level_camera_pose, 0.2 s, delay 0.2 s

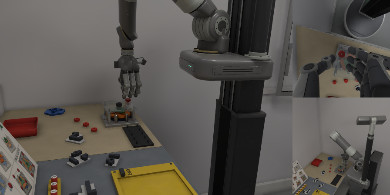R -85 347 1295, 0 100 0, 49 0 -87, 34, tips 0 -30 176, 30 28 178, 0 28 178, -30 28 178. Base. Camera 467, 0 28 96, 100 -2 0
R479587574500600500549500413034t500500500i500500500m500500500r500500500 B500500500

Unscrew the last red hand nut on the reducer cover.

R479593574500600500546500411035i500499500r500499500
